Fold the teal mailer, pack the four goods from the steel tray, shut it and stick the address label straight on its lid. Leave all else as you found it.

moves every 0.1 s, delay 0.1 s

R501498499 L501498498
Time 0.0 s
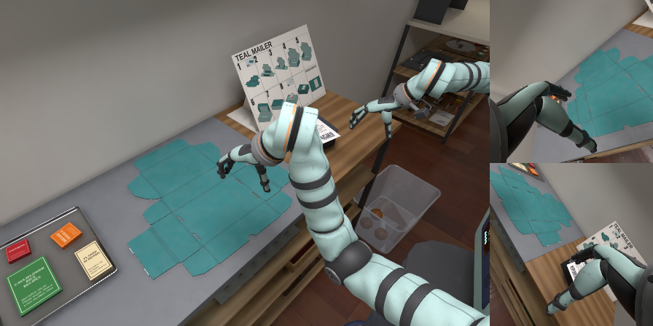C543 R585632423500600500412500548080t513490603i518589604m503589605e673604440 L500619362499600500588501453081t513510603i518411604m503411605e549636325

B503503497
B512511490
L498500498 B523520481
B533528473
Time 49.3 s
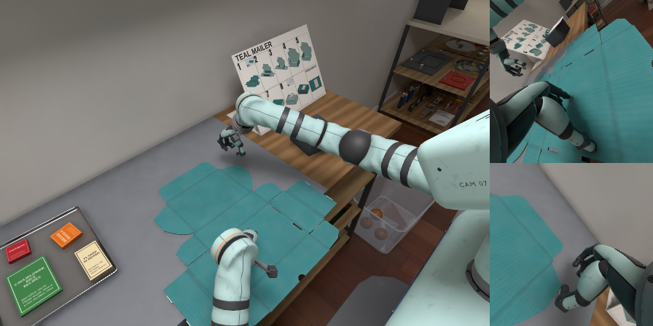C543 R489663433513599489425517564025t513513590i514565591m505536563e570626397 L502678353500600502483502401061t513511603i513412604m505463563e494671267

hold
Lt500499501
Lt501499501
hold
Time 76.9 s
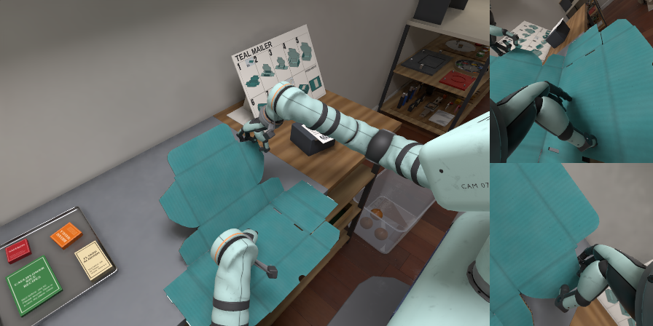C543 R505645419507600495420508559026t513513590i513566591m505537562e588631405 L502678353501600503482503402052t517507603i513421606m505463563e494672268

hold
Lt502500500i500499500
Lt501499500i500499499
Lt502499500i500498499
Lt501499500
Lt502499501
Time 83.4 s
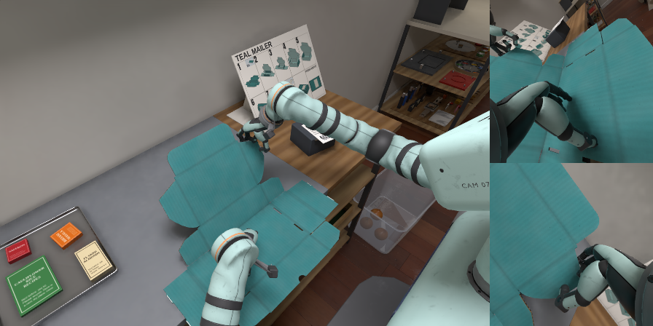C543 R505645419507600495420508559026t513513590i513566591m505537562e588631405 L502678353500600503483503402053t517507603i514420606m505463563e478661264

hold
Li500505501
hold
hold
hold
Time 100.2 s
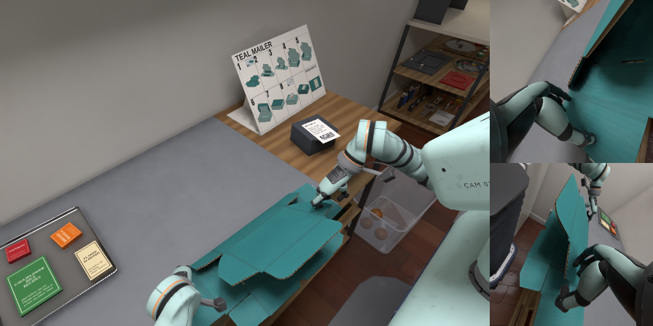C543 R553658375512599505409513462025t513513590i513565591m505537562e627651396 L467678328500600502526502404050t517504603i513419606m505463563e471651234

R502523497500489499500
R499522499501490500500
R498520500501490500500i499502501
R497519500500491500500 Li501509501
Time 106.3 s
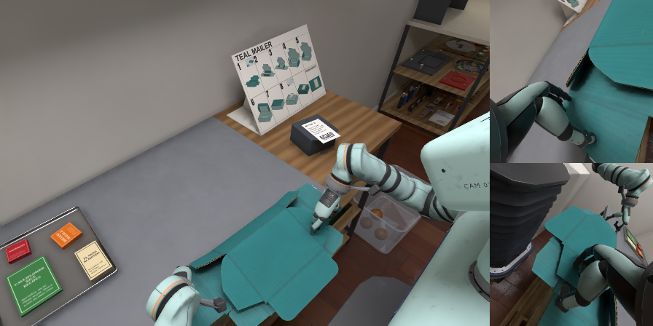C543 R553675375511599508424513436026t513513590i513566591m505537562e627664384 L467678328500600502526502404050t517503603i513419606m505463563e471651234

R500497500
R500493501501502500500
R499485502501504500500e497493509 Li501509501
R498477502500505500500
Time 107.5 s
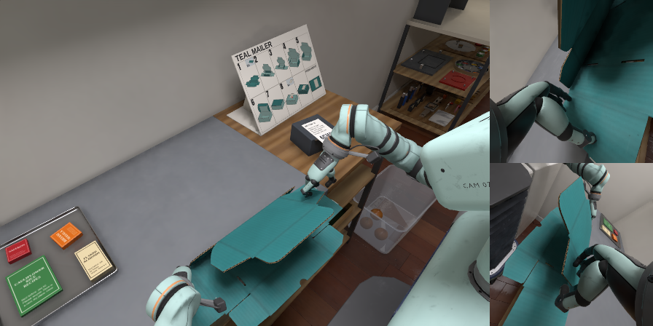C543 R544648385513599506411514456026t513513590i513566591m505537562e618642404 L467678328500600502526502404050t517504603i513419606m505463563e471651234

R481480520500508500500i500500501e482485508
R480482522500508500500i500500501
R479487522501507501500
R479491522501507501500e481496502
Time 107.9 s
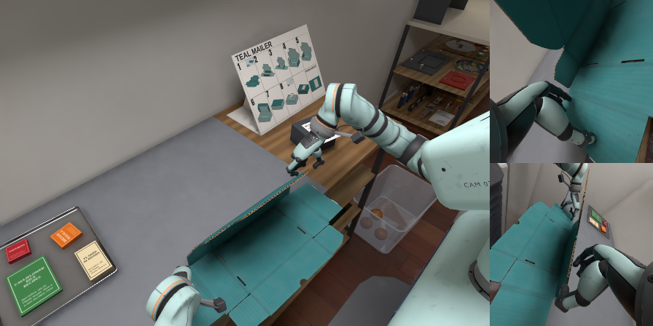C543 R536641395514599504407514467026t513513590i513566592m505537562e610635407 L467678328500600502526502404050t517504603i513419606m505463563e472651234

R480494522501507501500
R481497521501506500500
R483500517501505500500
R485502514501504501500
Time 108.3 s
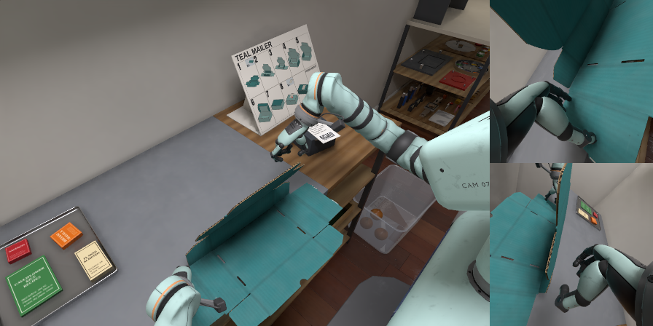C543 R527640404514599503404514475026t513513590i513566592m505537562e603634407 L467678328500600502526502404050t517504603i513420606m505463563e471651234

R489501511501504501500e488504496
R493501507
R497501503501501500500 Li501509501
hold
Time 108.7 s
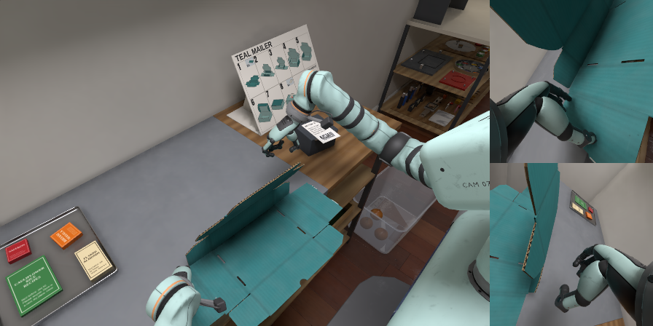C543 R524641407514599503403514479026t513513590i513566592m505537562e599635406 L467678328500600502526502404050t517504603i513419606m505463563e471651234

hold
R500498499 L501503498
hold
L501504498
hold
hold
hold
R500499499
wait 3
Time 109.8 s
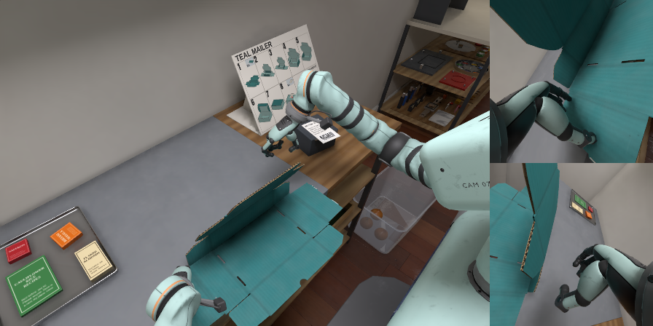C543 R523641407514599503403514479026t513513590i513566592m505537562e599635406 L467678328500600502526502404050t517504603i513420606m505463563e471651234

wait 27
R499499501 L499504499 B499500500
R497499503 L497504501 B496500500
R495498504 L495504503 B492500500
R493498505 L494504505 B490500500
R492498507 L493504506 B488500500
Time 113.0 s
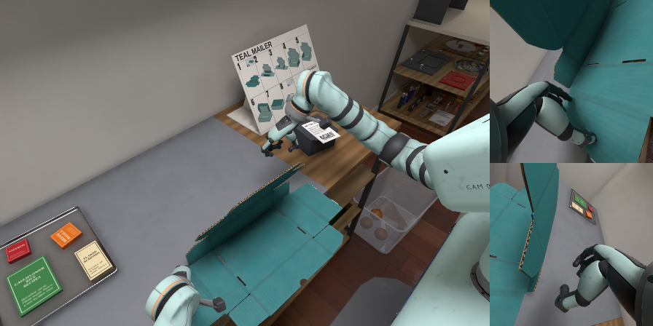C543 R523641408514599503403514479026t513513590i513566592m505537562e599634404 L467678328500600502526502404049t518504603i513420606m505463563e473651234

R491499508 L492504507 B487500500
R492498508 L492504507 B487500500
R493498507 L492504506 B489500500
R494499505 L494504504 B491500500
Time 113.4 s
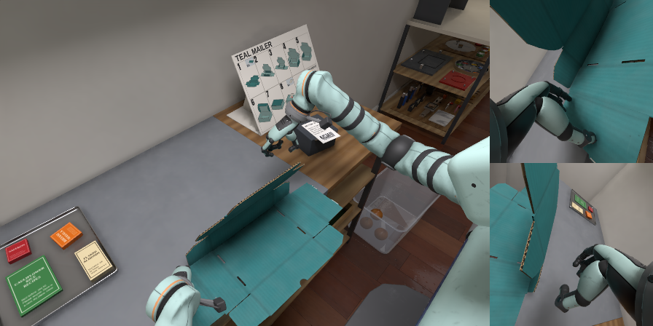C543 R524641408514599503403514479026t513513590i513566592m505537562e599633400 L467678328500600502526502404049t517503603i513420606m505463563e475650234

R495499504 L496504503 B494500500
hold
hold
hold
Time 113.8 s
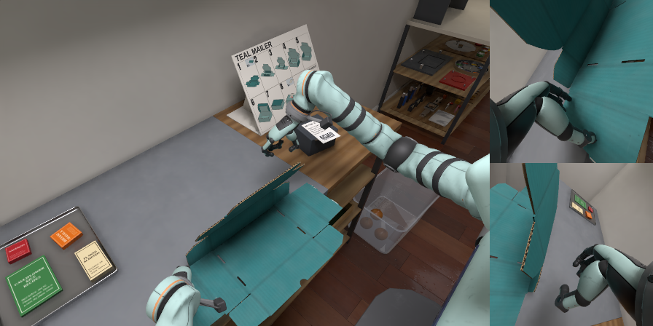C543 R523641408514599503403514479026t513513590i513566592m505537562e599632398 L467678328500600502526502404049t518503603i513420606m505463563e476650234

hold
hold
hold
hold
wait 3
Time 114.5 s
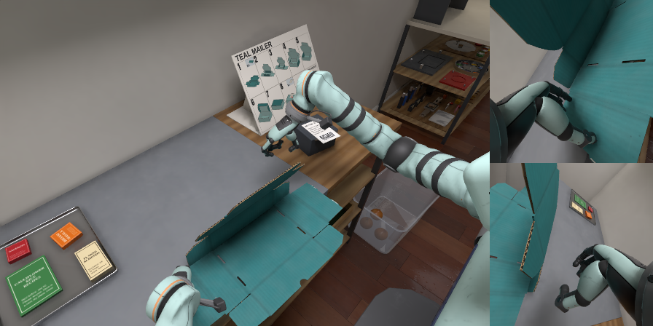C543 R523641408514599503403514479026t513513590i513566592m505537562e599632398 L467678328500600502526502404049t518504603i513421606m505463563e476650234

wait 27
R501499501i500501499 L500503498
R509500507498503500500t499495503i499507503 L500497498i500508501
R517502514496506500500t499489509i499512510 L500490499
R522504517494507499500t500486512i500516513 L501486500t496502501i500503501
R525506518494508499500t501483510i501516508 L503487501t495503501i499490499
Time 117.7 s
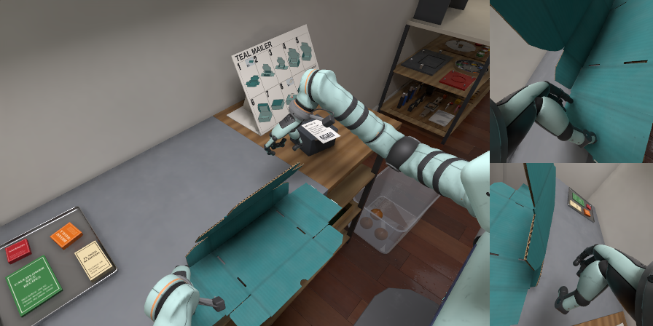C543 R528642412514599498402514485038t513506596i512576599m505537562e605632400 L466675328500600501526501404046t518504603i513428607m505463563e474648235

R522506516494509499500t501487505i501510502 L505492502500501500500i500487498
R518507513493510499500e511506499 L508496504500502500500t498502500i500489498
R514509509494511500500t499497499 L512498505499502500500
R511510505495511501500 L515498507499503500500
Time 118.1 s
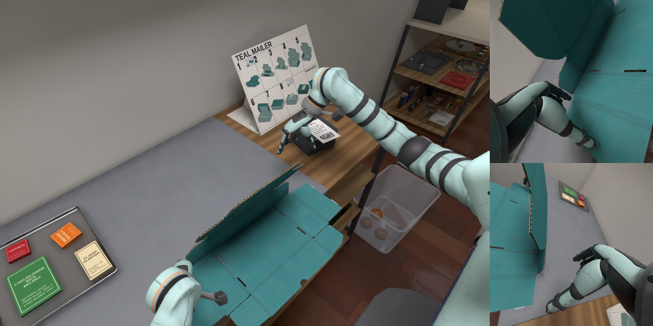C543 R537645418514598486401514497059t514491604i513588604m505537562e612635400 L469673330500600500525500403056t513507604i513415605m505463563e474648237

R511511503494512501500 L519498509500503500500
R513513501494513501500 L521498511500503500500
R514514499495513501500 L523499512
R514515498495513501500 L524499513500502500500
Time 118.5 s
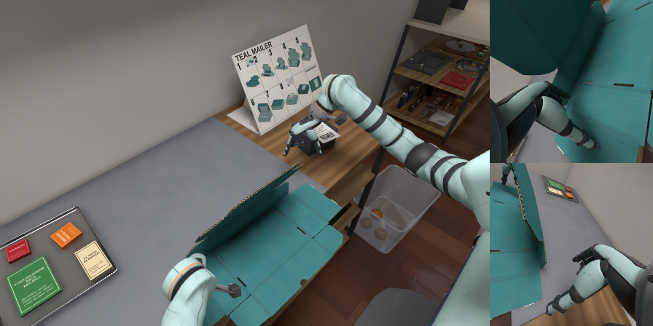C543 R541651420509596475402513515059t513490603i513587604m505537562e619640398 L477672334500600499521499402057t513508604i513414605m505463563e474649243

R512515496494512502500 L521499513500503500500
R511515495494512502500 L519498514
R510516494494513501500 L517499513500502499500e506506519
R508516494494513501500 L515500513
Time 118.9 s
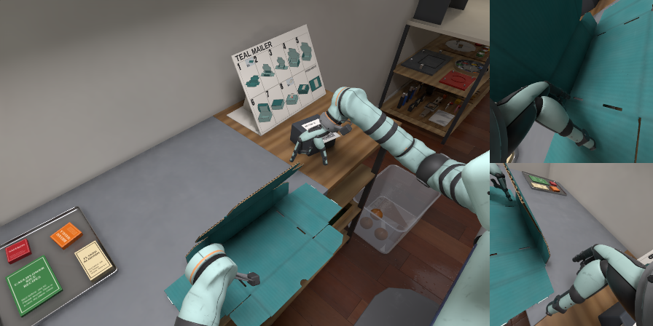C543 R546658418501594466406513532060t513490603i513587604m505537562e627646394 L486672341500600499517499402057t513508604i513414605m505463563e475651251

R504517492495511501500e506517488 L514501513500501500500
R500517490496509501500 L513501514
R493517485497508501500 L512500514501501500500
R486517480498507501500 L511501513
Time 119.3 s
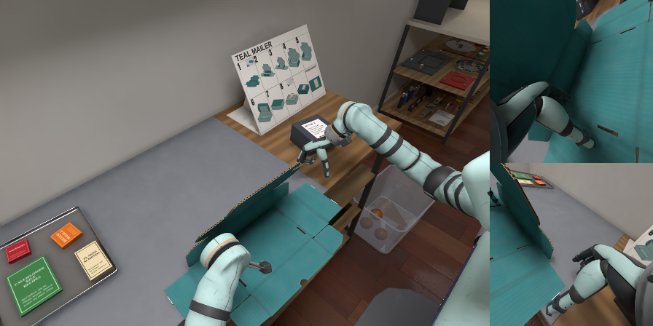C543 R547666414493591460413514546060t513490603i513588604m505537562e630653389 L492673347500600499516499401057t513508604i513414605m505463563e478653259

R483513477498506501500 L510501512500501500500
R483508476498505501500e490513489 L509501512
R485502478499503501500 L507501511500501500500
R488499481 L507500509
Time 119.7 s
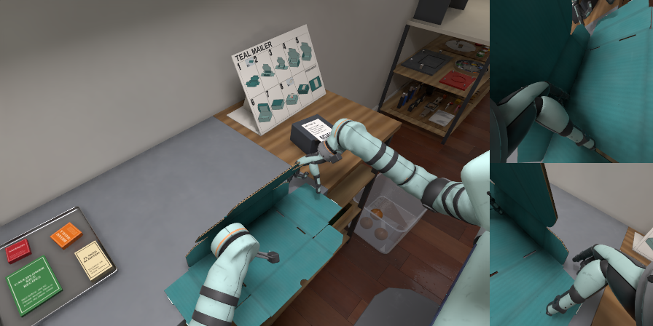C543 R539672405488590457417514553060t513490603i513588604m505537562e627658384 L496674353500600499515499401057t513508604i513414605m505463563e480653265

R493498488 L504500505
hold
hold
hold
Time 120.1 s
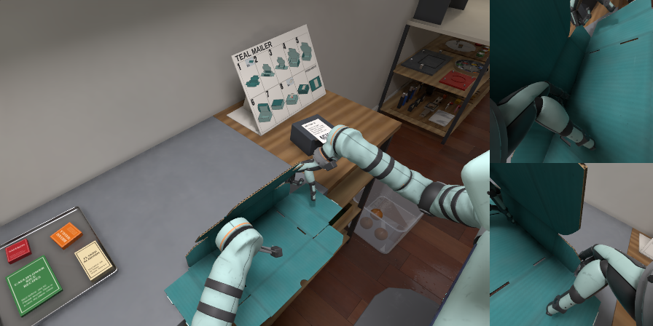C543 R537672401488590457417514553060t513490603i513588604m505537562e626659384 L497675356500600499514499401057t513508604i513414605m505463563e480653266

hold
hold
hold
L500499498
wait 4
Lt500495500i500504500
Lt500492497i500509496
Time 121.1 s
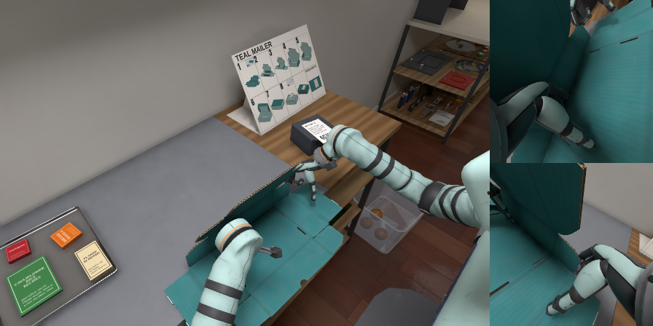C543 R537672401488590457417514553060t513490603i513588604m505537562e626659384 L497675355500600499514499401055t513507604i513415605m505463563e480653266

L500498499t500489492i500513490
Lt500489487i500512486
Lt500489489i500510490
Lt500489493i500509495
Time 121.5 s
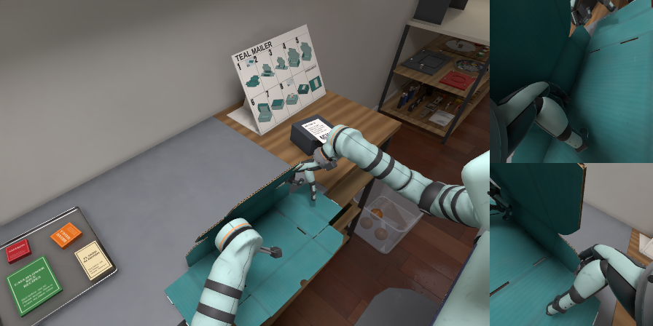C543 R537672401488590458417514553060t513490603i513588604m505537562e626659384 L497675355500600499514499401032t513492594i513432592m505463563e480653266

Lt501490497i501510499
Lt501491499i502512500
Lt501490499i501510500
Li501505500
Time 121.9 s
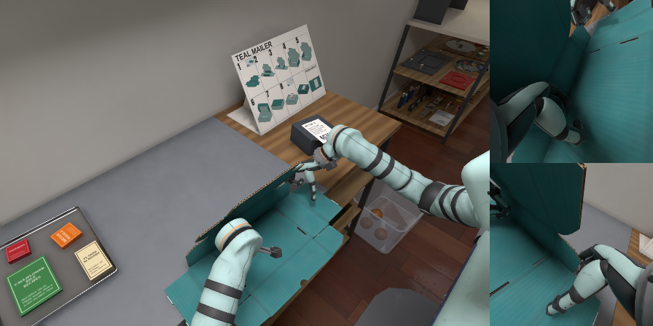C543 R537672401488590458417514553060t513490603i513588604m505537562e626659384 L497675355500600499514499401014t514480591i515445592m505463563e480653266

Li500503500
Lt500501500
Lt500501499i501507498m500500498
Lt500501500i500501500m500501500
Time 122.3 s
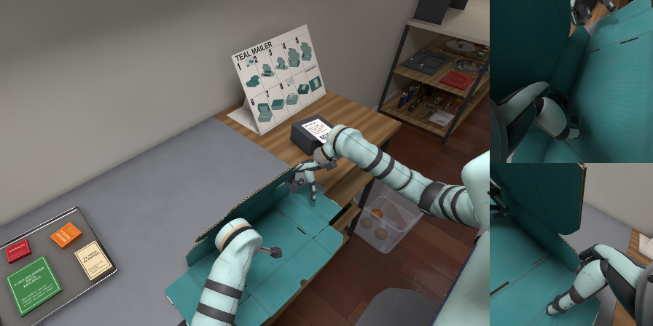C543 R537672401488590457417514553060t513490603i513588604m505537562e626659384 L497675355500600499514499401009t514477590i515448591m505463562e480653266

L500501499t500499499i500501499m500500501
L501503499t501492498i501505498m500500499
L501505499t500498501i499498501m500499500
L500505499t500501501i499497501
